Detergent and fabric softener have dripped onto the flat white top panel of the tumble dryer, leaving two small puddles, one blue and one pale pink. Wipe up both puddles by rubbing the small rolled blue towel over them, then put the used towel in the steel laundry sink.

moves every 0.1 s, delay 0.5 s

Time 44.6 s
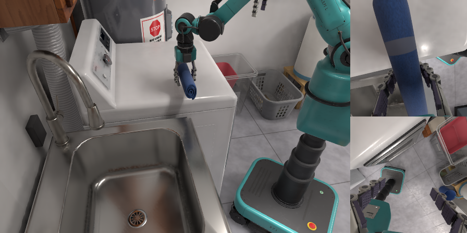C540 R610606588501600499558500581116e679501520 L508647482499600501599501515054e584521454

L480497434
L479497434
L479498434
L478498435
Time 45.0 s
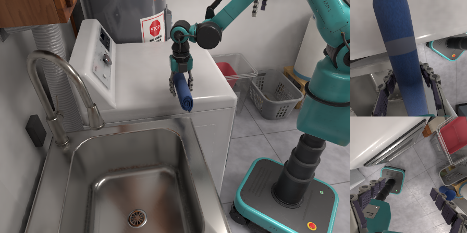C540 R610606588501600499558500581116e679501520 L503648462499600501599501515054e581522445

L477498436
L476497438
L476497440
L476497442
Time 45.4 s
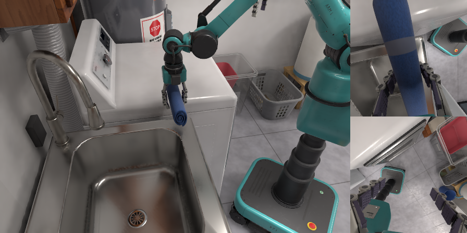C540 R610606588501600499558500581116e679501520 L495648441500600501599500515054e578524436

L477499444
L477502446
L478507449
L479511451
